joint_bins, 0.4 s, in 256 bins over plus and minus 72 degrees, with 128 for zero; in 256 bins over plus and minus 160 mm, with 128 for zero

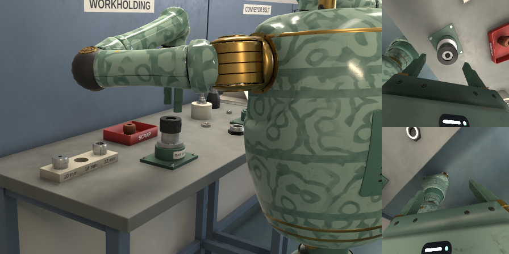R joints 125 59 -89 118 -114 130 -165, 397 -261 266, 0 0 -100, 0 -100 0, 110. L joints 88 46 -65 121 144 -138 -156, 415 189 163, 0 -1 -100, 97 -22 0, 90. Torso joints 296. Base. Camera -648 779 422, 82 -51 -26, -51 -86 4

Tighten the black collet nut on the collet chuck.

128 128 128 128 128 128 128 255 149 136 120 141 143 136 156 208 128 128 128 128
